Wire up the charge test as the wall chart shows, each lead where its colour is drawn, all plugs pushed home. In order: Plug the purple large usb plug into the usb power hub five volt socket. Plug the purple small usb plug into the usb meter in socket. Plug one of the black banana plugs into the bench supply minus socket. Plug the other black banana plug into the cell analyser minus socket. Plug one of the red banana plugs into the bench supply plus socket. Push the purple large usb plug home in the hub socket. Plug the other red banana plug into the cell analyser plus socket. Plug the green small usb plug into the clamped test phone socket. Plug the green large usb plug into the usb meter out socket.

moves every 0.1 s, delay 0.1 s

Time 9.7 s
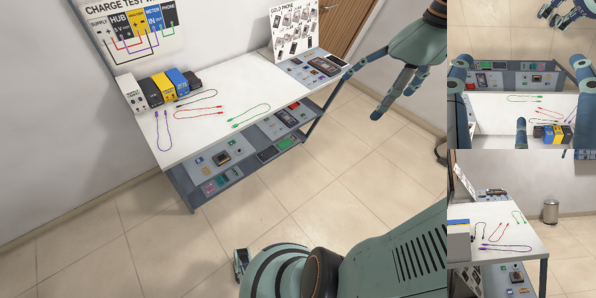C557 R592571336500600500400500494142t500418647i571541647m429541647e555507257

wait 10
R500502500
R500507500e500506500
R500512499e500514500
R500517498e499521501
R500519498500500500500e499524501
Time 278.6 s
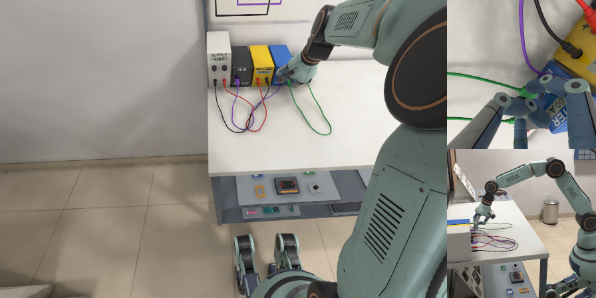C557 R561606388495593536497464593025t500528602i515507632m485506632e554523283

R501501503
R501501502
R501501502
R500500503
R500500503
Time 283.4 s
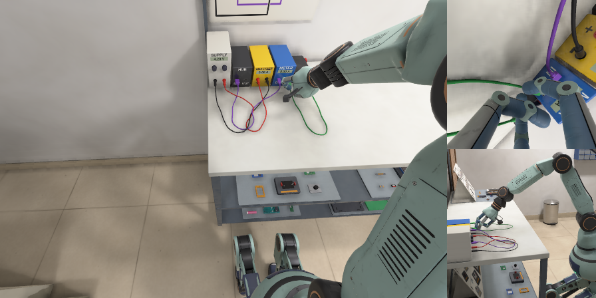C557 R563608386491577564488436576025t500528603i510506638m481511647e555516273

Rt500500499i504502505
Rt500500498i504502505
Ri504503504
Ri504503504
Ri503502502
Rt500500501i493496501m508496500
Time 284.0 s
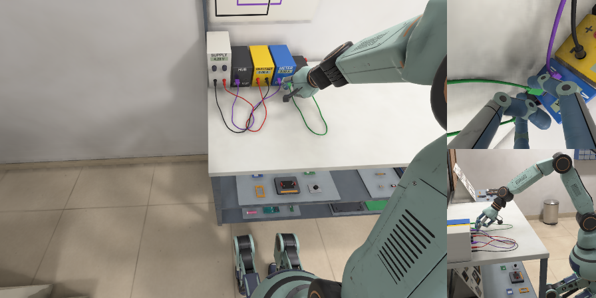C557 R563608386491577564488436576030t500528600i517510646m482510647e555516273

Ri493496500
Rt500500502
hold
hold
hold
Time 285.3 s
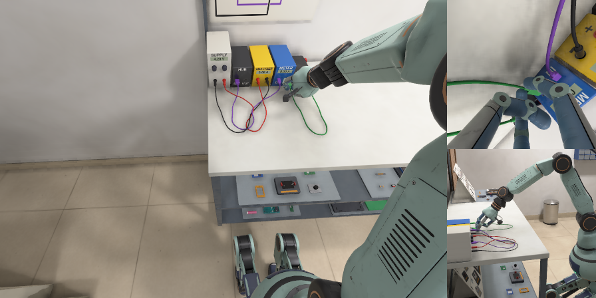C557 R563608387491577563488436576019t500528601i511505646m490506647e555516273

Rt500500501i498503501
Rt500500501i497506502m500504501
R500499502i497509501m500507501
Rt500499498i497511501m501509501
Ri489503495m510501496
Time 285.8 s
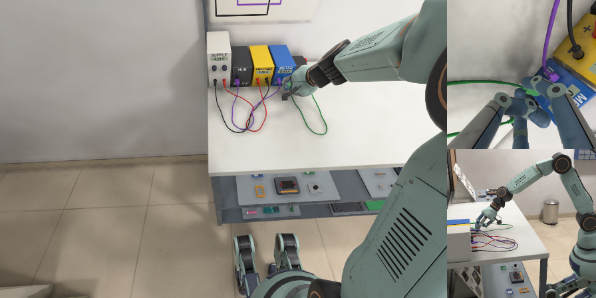C557 R563608387491577563488436576017t500528602i510504647m489504646e555517274

Ri482497490m518496490
Rm517496491
Ri484500493m514499493
hold
Rt500501501i485502494m514501494
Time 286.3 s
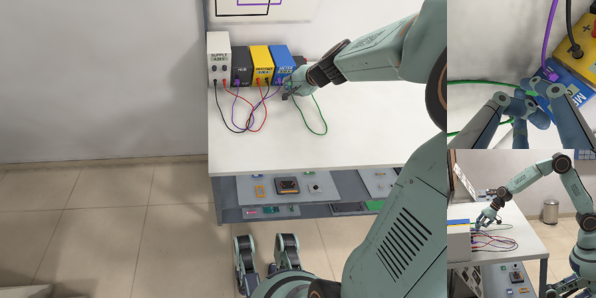C557 R563608388491577563488436576013t500528600i508502645m491502645e555517274

Rt500501502
hold
hold
hold
R499497502500502500500
R498494503500503500500
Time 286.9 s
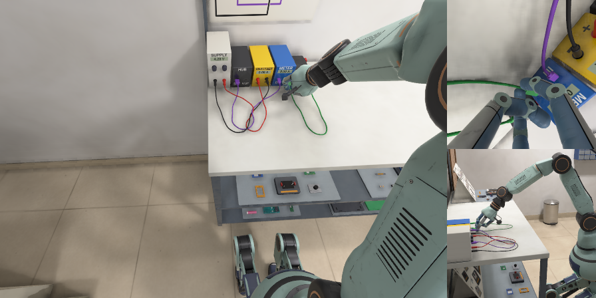C557 R563608388491577563488436576014t500528602i508502645m491502645e555517274

R498492504501504500500
R498492504501504500500
R498492505500504500500
R498493507
R499495509m513505495
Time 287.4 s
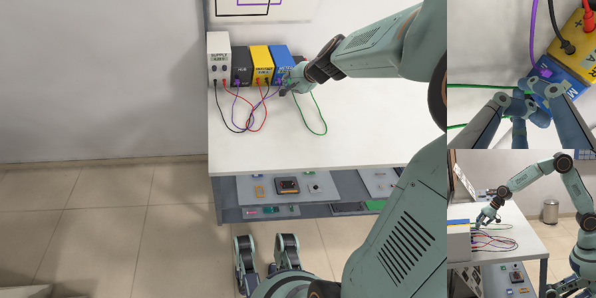C557 R562605388495577563493436577013t500529602i507498644m492499644e554516273

R499497512501501500500i487508496m513507496
R500498513i488509497m512509497
R500499513t500499498i486508496m514507496
hold
hold
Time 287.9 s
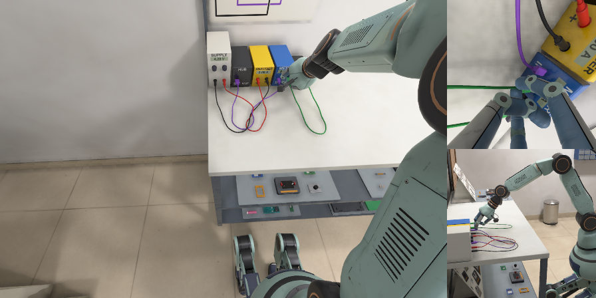C557 R561604391495578563494437577015t500528602i507494643m492495642e554517275

R501499508
hold
R501500506
R501502497
R502503489
R502502490
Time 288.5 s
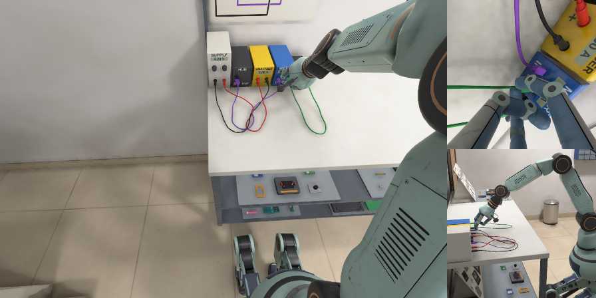C557 R561605389495577563494436577012t500528600i507498644m492499644e553516273

Rt500501502i485501493m514500493
Rt500500499i484497491m514496492
hold
Ri505504499m495503499
Ri507504500m493504500
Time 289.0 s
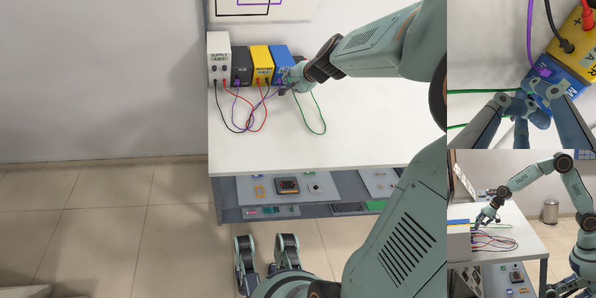C557 R562605388495577564494436577013t500528599i506503646m493504645e553516272

Rt500500501i507504500m493505500
Ri507505499m492505500
Rt500501501i506504500m496502500
Rt500501502i502502501m499500501
Ri500500502m501499502
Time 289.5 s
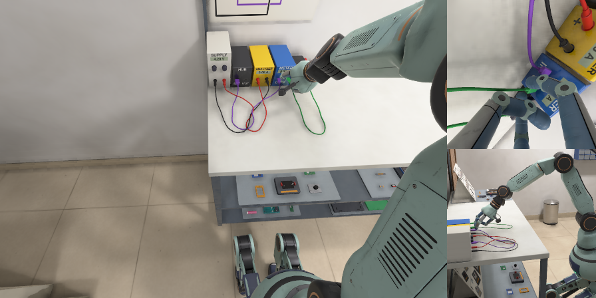C557 R562605388495577564494436577028t500528601i516509645m484509644e553515272

hold
hold
hold
R500494498
R500487496
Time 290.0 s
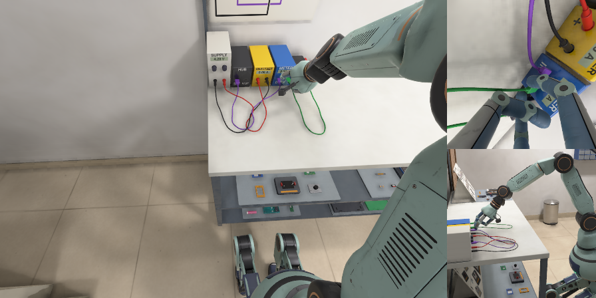C557 R562604387495577564494436577027t500529602i515509647m485509646e553515271

R500480493496500500500
R500476491491500500500
R501480491490500499500
R501486493492500499500
R500494496495500499500
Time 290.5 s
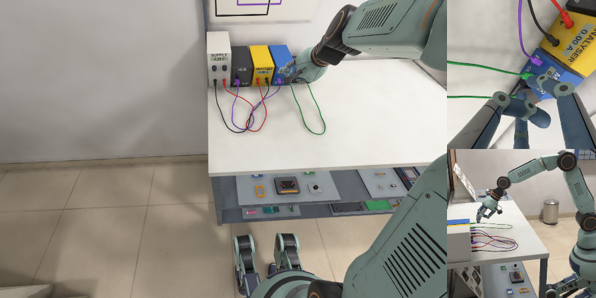C557 R562594383496584554493446584027t500529602i515509647m485508646e553513267

hold
R500500500
hold
R500499499t500489515i490494488m510495489
R499496495500499500500t500462528i500500486m500500486
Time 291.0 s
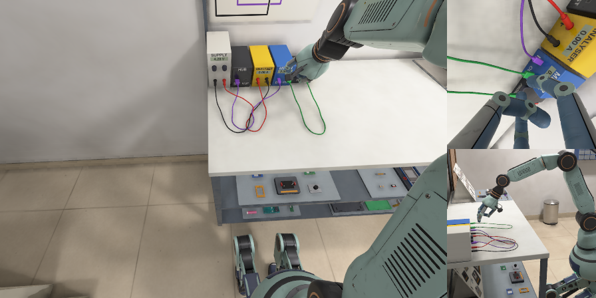C557 R562593382496585553493447585021t500526606i513507644m487507644e553513267

R498491488500497500500t500447527i513508488m485509492
R497483479500495500500t500454519i527516506m473516506
R495477472501493501500t500460518i529517512m471517511
R491475467502488501500t500460513i532518511m473516508
R488478467504484501500t500469508m478513504
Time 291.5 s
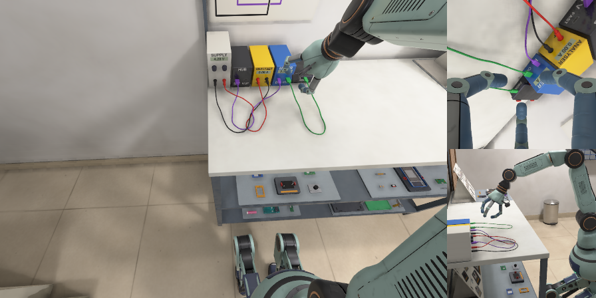C557 R559584370489584553483445582077t500456645i542524646m459524645e551508254

R484483471505482502500
R482489476505482502500i505503500
R483492481505484503500t500497500m498501500
R485493484504486503500
R489495488503490502500
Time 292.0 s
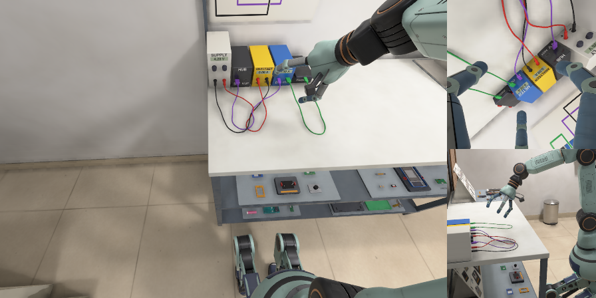C557 R550577358470578555462437568110t500437647i555532647m445532647e548505242

R492497493502493502500
hold
hold
R500500500
hold
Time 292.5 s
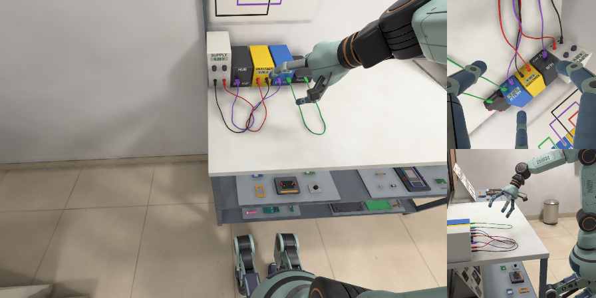C557 R547576356465576555459435564111t500437647i555532647m445532647e548505240

hold
hold
hold
hold
hold
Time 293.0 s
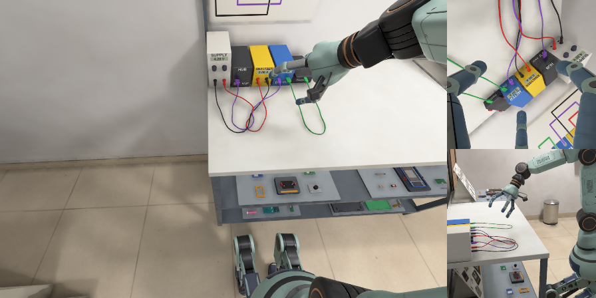C557 R547576356465576555459435564111t500437647i555532647m445532647e548505240

done
